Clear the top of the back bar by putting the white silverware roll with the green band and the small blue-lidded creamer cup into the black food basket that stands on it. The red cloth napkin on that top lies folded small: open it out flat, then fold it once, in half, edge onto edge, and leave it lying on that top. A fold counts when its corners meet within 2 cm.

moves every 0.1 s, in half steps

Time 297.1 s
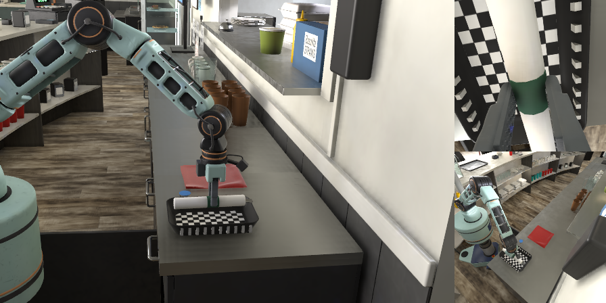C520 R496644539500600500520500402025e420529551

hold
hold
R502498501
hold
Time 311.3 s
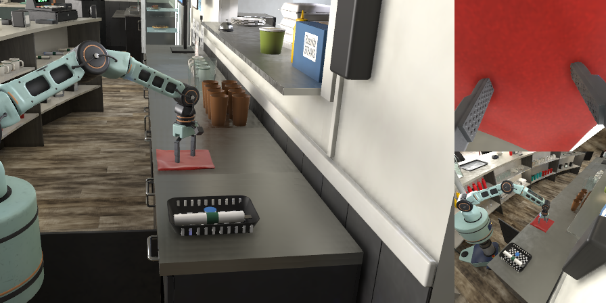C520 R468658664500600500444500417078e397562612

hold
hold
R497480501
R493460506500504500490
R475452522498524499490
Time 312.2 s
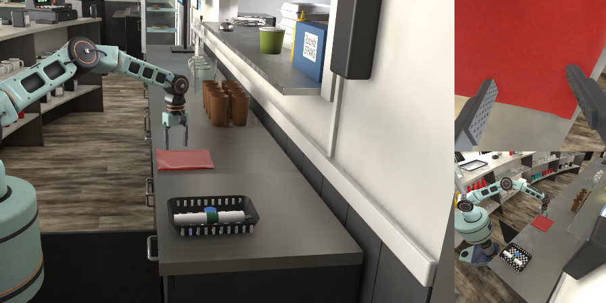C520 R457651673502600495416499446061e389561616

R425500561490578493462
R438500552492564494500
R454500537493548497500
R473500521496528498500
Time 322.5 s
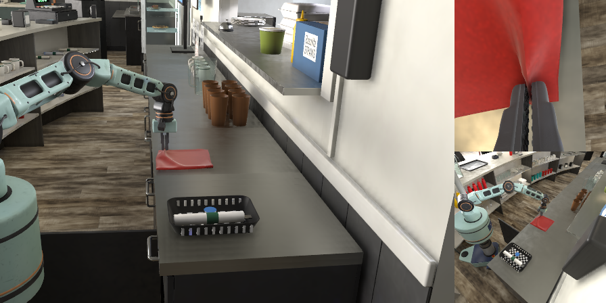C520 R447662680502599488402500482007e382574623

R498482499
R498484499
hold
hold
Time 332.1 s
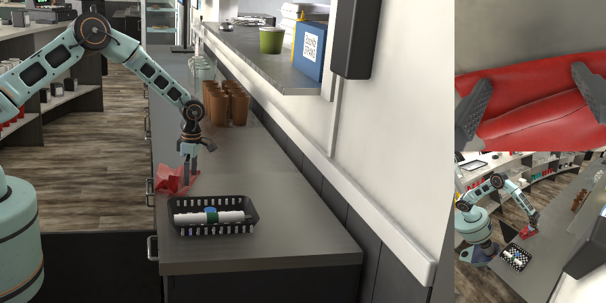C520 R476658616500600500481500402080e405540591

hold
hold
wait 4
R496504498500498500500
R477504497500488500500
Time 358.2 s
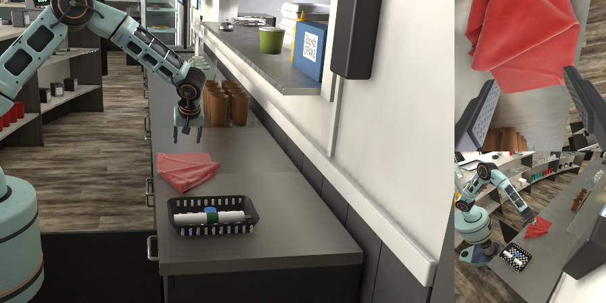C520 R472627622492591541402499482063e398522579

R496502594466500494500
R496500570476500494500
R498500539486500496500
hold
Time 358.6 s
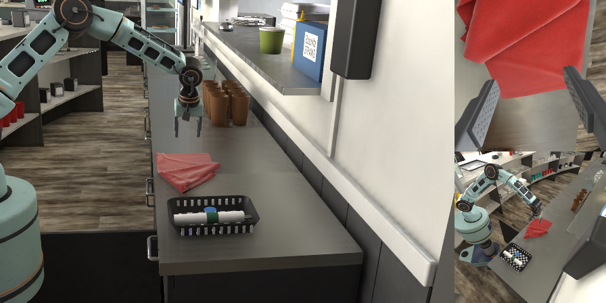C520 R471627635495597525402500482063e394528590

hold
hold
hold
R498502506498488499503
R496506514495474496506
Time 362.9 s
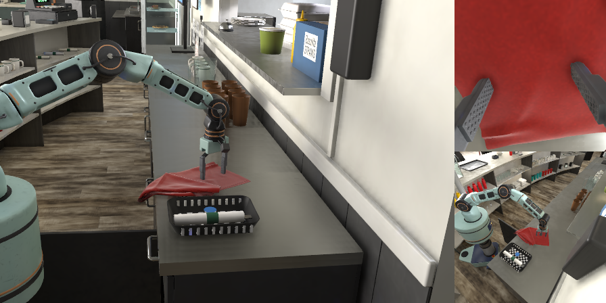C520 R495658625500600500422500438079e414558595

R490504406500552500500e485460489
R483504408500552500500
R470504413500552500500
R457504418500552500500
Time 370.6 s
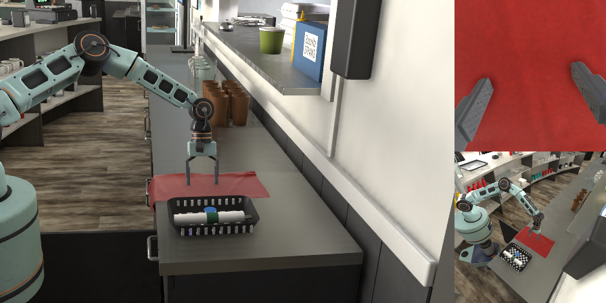C520 R486657606505596474402500482079e401556606

hold
hold
hold
R504506502500498500500
R514506517500492500500
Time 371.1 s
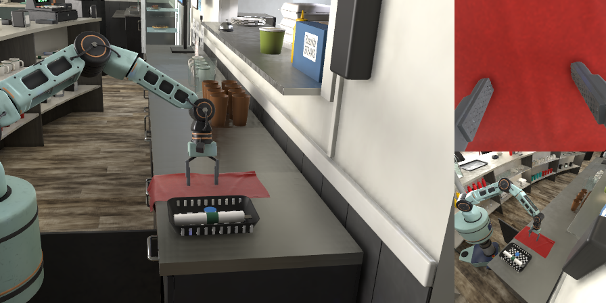C520 R487657606505596474402500482079e401556606

R527506533500486500500
R541506551501478498500
R550506561501472498500
R553506564500464500500
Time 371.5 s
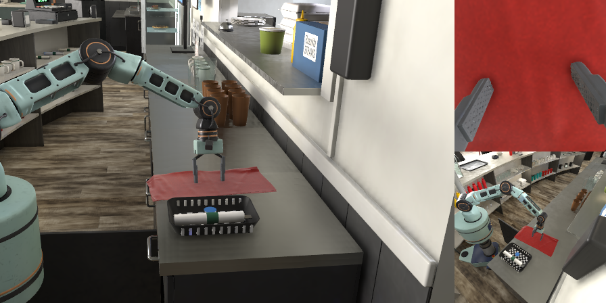C520 R493658614508596474405500470079e404561606

R550506561500458500500
R546504555500450500500
R539504550501444498500
R538504547501442498500
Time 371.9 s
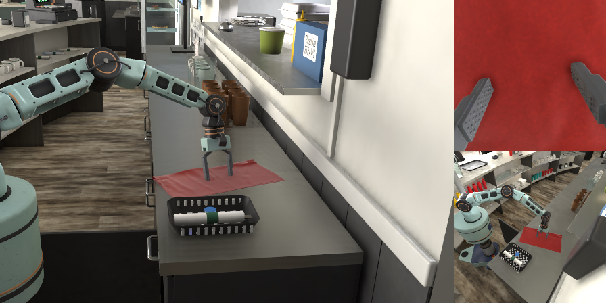C520 R500658623515596477417500445079e409567604

R536504542501440498500
R537504540502440501500
R538504534502440501500
R537504531500440500500
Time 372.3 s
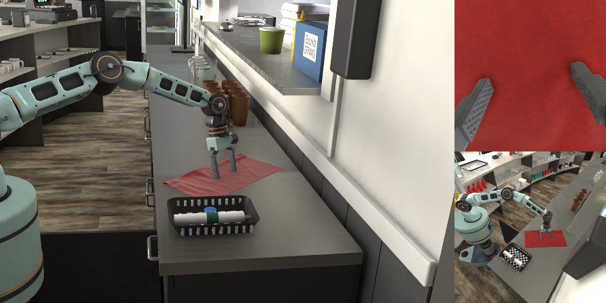C520 R506658630521596484440500420079e412569602

R536504527501440498500
R533504523501440498500
R533504519502440501500
R532504516500440500500
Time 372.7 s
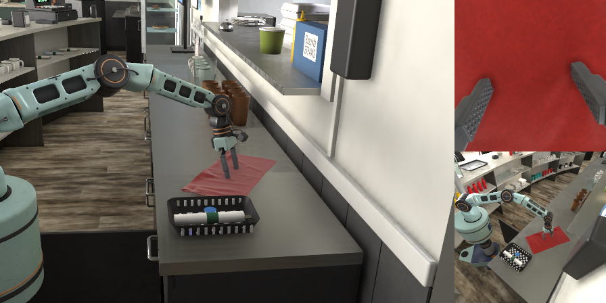C520 R512658634525596492470500405079e415570599

R534504513500440500500
R531504509501442498500
R528504506503442499500
R523504501500448500500
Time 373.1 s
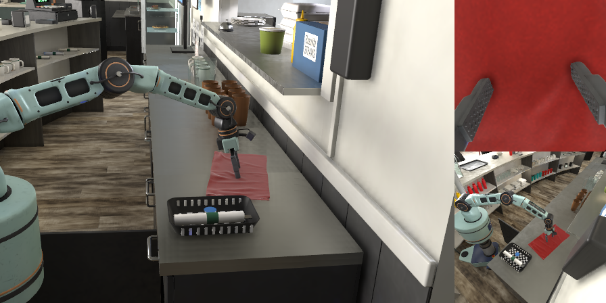C520 R516658635527596501503500400079e420571595

R520504500500458500500
R513504501500472500500
hold
hold
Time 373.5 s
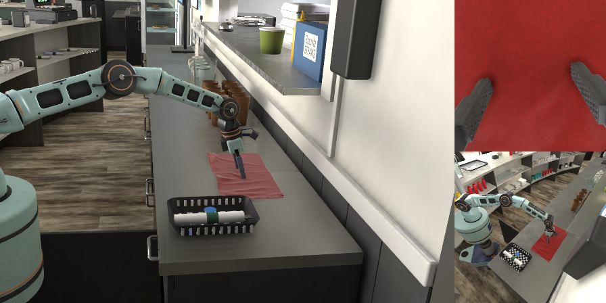C520 R519658635527596505518500402079e422571592

hold
hold
R496486498
R496468494500500500490
R510452472501500498490
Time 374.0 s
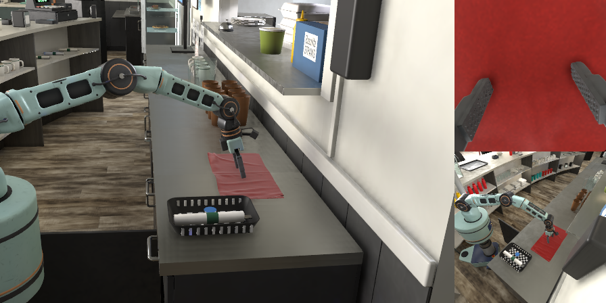C520 R518656635526596505518500402080e422569591

R531450444502500494478
R557468414503500493500
R577488394502500490475
R587502385502500490500
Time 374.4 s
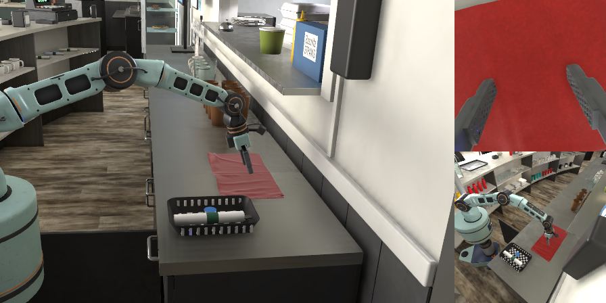C520 R526650623530595506518500402069e425564585

R590508382502500490466
R585508389502500490500
R578506401502500490496
R560504422501500492500
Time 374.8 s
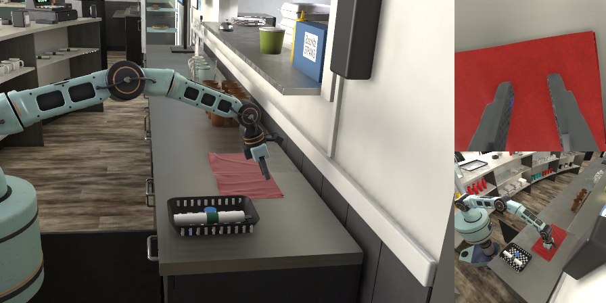C520 R541652605535593507518501402031e432569574

R545502441501500494500
R526502465500500496500
hold
hold
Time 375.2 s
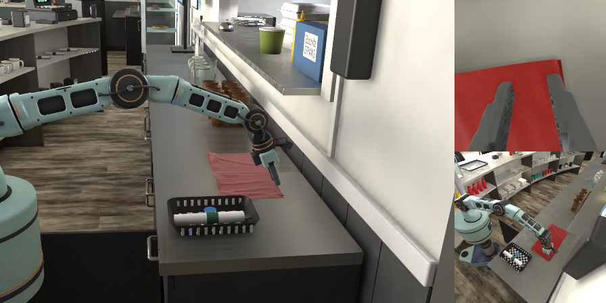C520 R546652598538592507518500402031e435572570

hold
hold
R506514501502500496500
R514528502501500494500
R519540502501500492500
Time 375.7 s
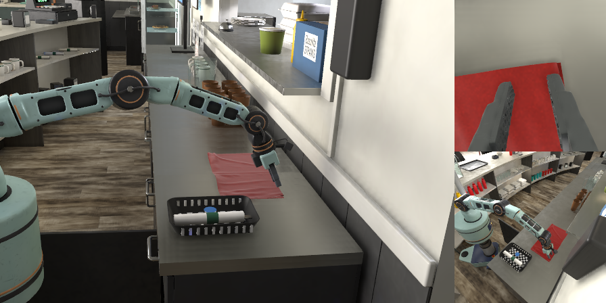C520 R547654598539592508518500402031e436574570

R519540502
R511534500
R504528500501500498500
R502518501501500498500
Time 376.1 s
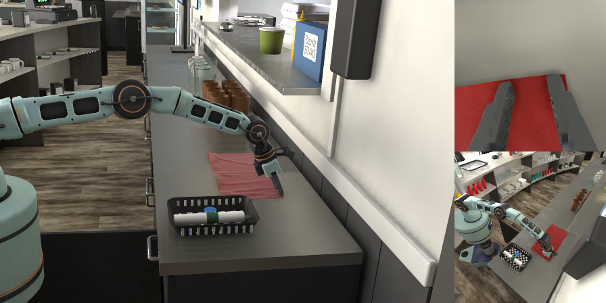C520 R550660598541591508518500402031e437580569

hold
hold
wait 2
R498506499500500500494
hold
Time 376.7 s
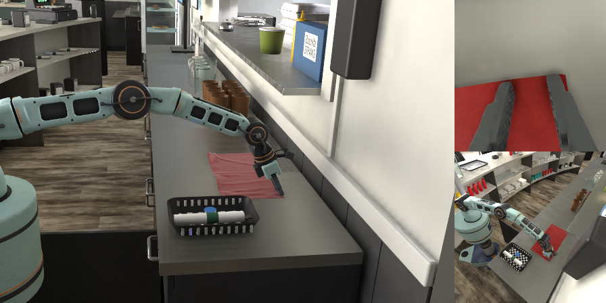C520 R550661598542590508518500402030e437580569

hold
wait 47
R500502500500500500496
R500504500
R500506500499500502490
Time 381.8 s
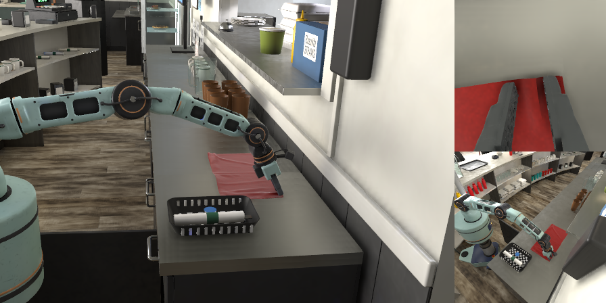C520 R550661598543590508518500402024e437580569

hold
R502506501500500500493
hold
R502502501500500500497
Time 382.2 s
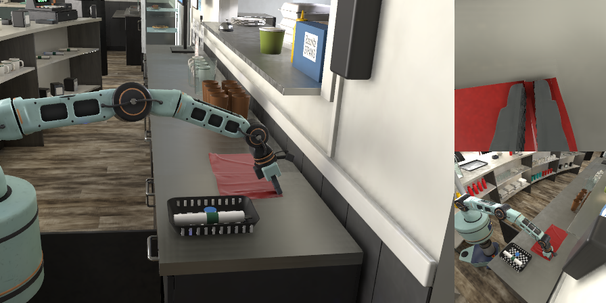C520 R550662598542590508518500402009e437581569

R502504501
hold
R503506499
hold
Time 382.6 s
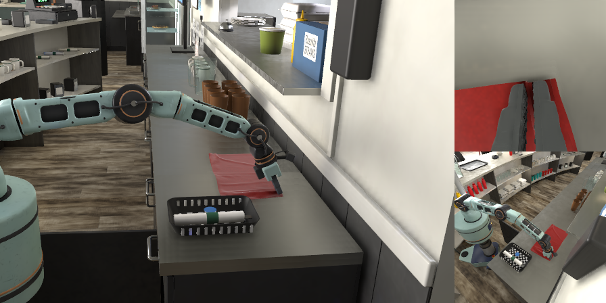C520 R551662598542590508518500402007e438583569

R503508499
hold
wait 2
R500506500
R500500500500500500530
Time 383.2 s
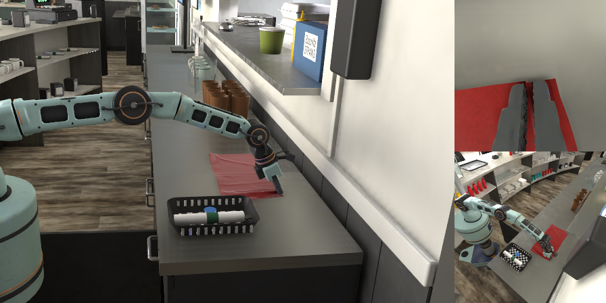C520 R551662598542590508518500402007e438584569

R496494498
R492486499
R493480497
R496480494
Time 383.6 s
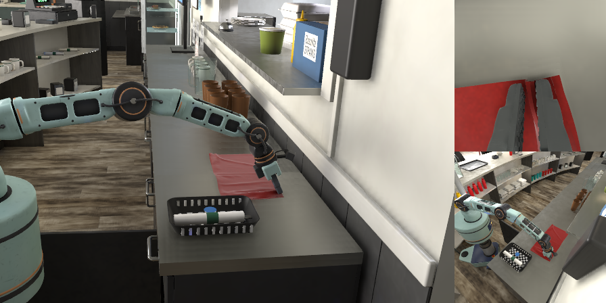C520 R550661598542590508518500402019e437580569

hold
R500494496
hold
hold
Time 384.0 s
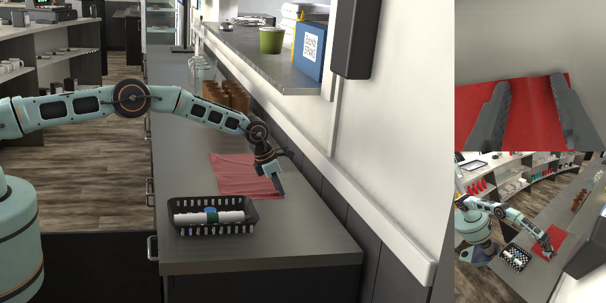C520 R550659597542590508518500402037e437579569

hold
R501490487
R502482475496502500500
R504484460494502499500
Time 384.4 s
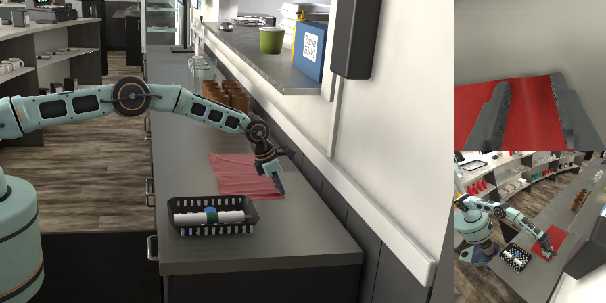C520 R550658595542590507518499402037e437577569

R506496457492502499500
R504512467
R502520479
R500516491
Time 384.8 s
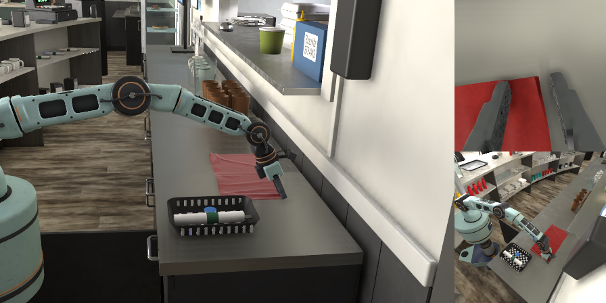C520 R551660590543590504517496402037e437577568

hold
hold
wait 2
R500502500500500500495
hold
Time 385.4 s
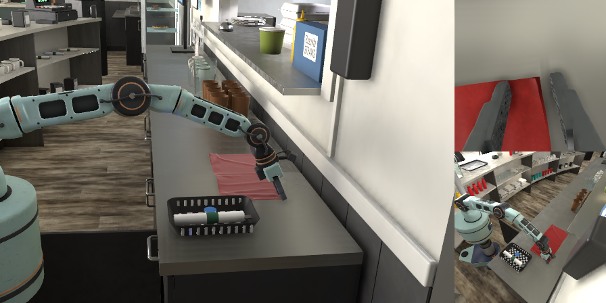C520 R551660590543590504517496402036e437577567

hold
hold
R500500500500500500495
R501500503
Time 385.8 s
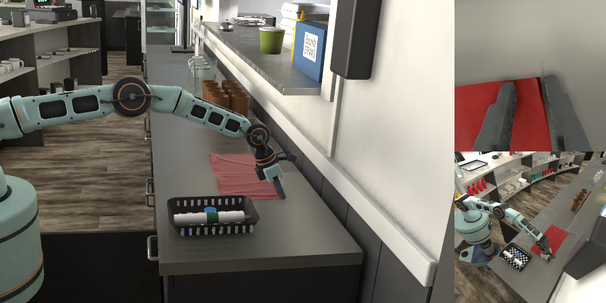C520 R551661590543590504517496402026e437578567

R500502504500500500495
R501502507
R500504509500500500494
R500504509
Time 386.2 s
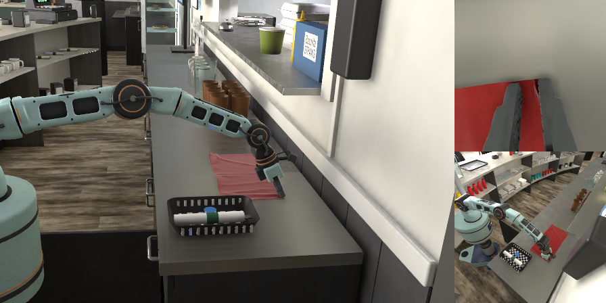C520 R551661591543590504517496402015e438579568

R499504508500500500495
R499504506
R499504506500500500497
R501504507
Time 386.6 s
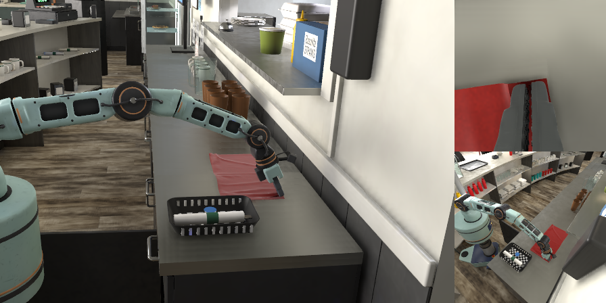C520 R551662592543590504517496402004e438580568

R500502509500500500495
R500502509
R500502509
R500504509
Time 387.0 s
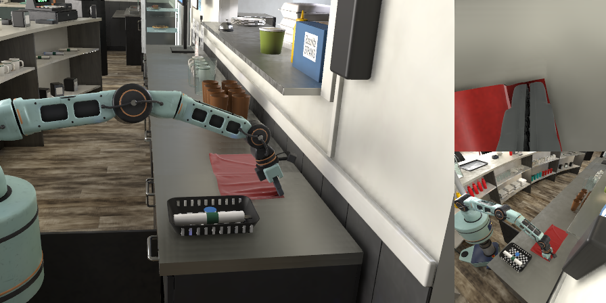C520 R552662594543590504517496402001e438582568

R499504506
hold
hold
hold
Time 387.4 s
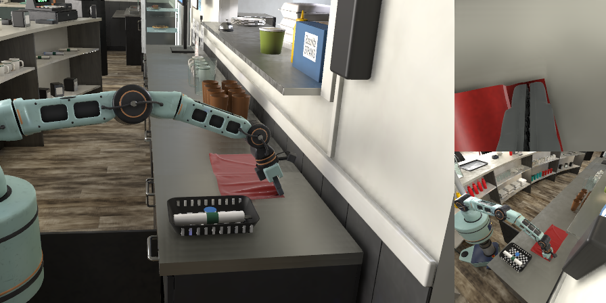C520 R552662594543590504517496402001e438583569

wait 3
R495486507500498500500
R486468518499494502500
R470450544501474503500
R452444566499452506500
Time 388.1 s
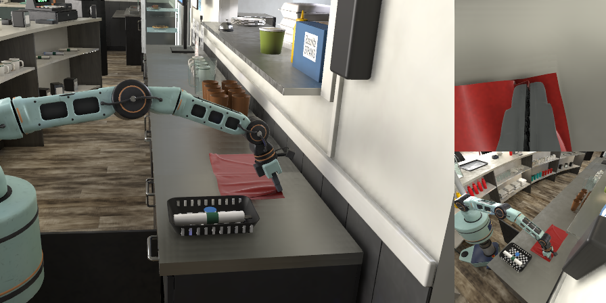C520 R550659597542591505522496402001e436578570

R433446580493436512500e480432515
R419452585484430517500
R407456584475430522500
R397460575474430526500
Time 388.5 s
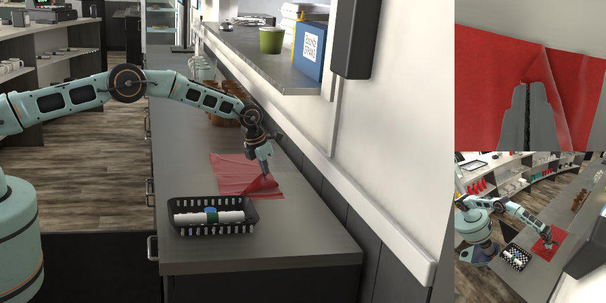C520 R539651609533594513552493415001e433568573

R390466563473428527500
R379472552472426529500
R371476540475424526500
R368478528480420522500
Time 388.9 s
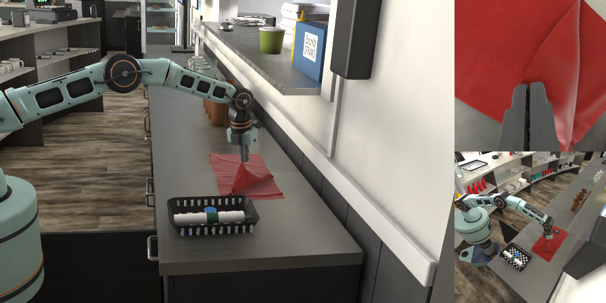C520 R518646620512599506586493449001e428561578

R367480510483418519500
R366482496487418516500
R368486482489418510500
R372488468493418506500
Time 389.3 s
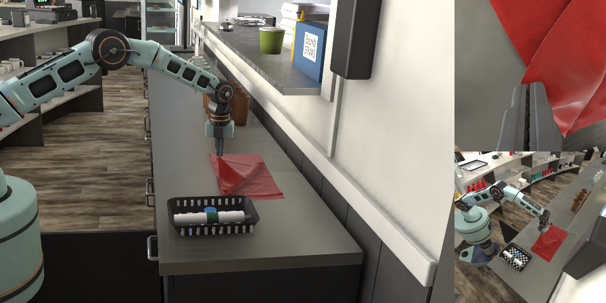C520 R497643621502600501600498494001e420545578

R378492454497418503500
R383500443499418502500
R392512433506420501500
R398522429513424499500
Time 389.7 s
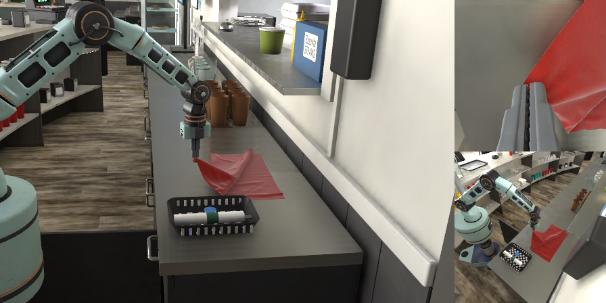C520 R477643612501600501592499540001e411528570

R407532423518426499500
R416538418518428499500
R430544411519430497500
R441546405521432496500
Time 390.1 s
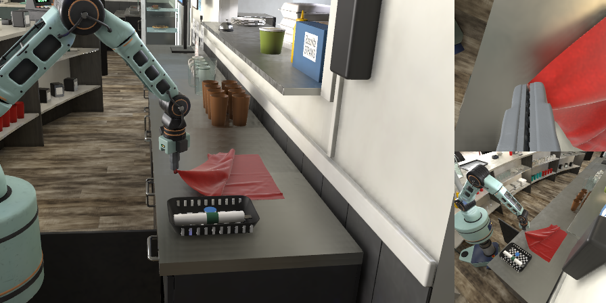C520 R463649599499599511567492574001e411520553

R453548401525434493500
R465546404527438492500
R477540418523448493500
R486530437520460494500
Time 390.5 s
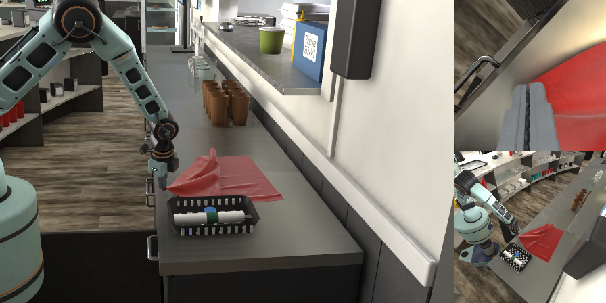C520 R457657583496597524537479590001e416522531

R494518463513474495500
hold
hold
hold
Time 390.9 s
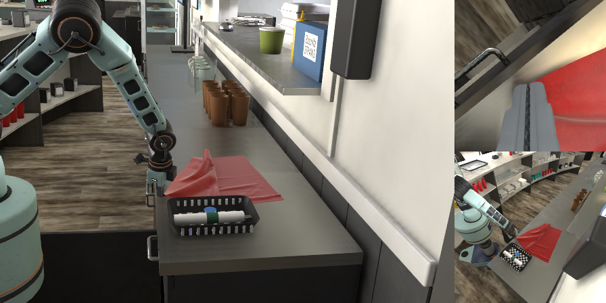C520 R456659578495595529526473593001e418525522

hold
hold
R498498499500500500523
R498496499
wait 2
